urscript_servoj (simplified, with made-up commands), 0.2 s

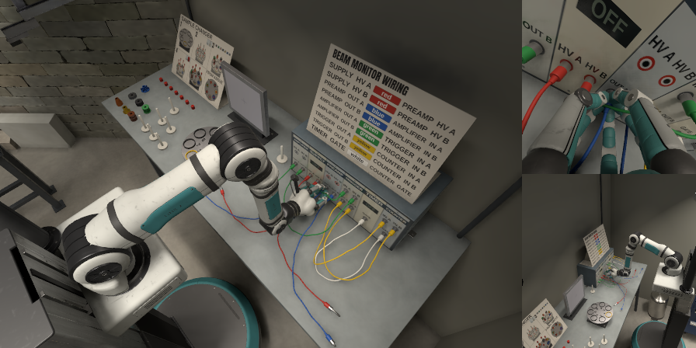R joints 13 68 108 -13 -66 109, 696 -98 73, 94 -1 -34, -12 -95 -29, 7, tips 0 -11 146, 10 -3 146, 6 9 147, -8 11 147, -13 -5 147. Torso joints 844. Base. Camera 185 -435 1064, 34 46 -82, 74 -67 -7
servoj([0.2326, 1.1822, 1.8851, -0.2248, -1.1549, 1.9023])
rq_move(243)
set_thumb([0.000, -0.011, 0.146])
set_index([0.010, -0.003, 0.146])
set_middle([0.006, 0.009, 0.147])
set_ring([-0.008, 0.011, 0.147])
set_little([-0.013, -0.005, 0.147])
set_torso([0.844])
set_base([0.000, 0.000, 0.0000])

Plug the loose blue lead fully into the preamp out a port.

servoj([0.2312, 1.1852, 1.8750, -0.2251, -1.1454, 1.9038])
rq_move(250)
set_thumb([0.000, -0.018, 0.146])
set_index([0.017, -0.005, 0.146])
set_middle([0.010, 0.014, 0.146])
set_ring([-0.010, 0.014, 0.146])
set_little([-0.017, -0.006, 0.146])
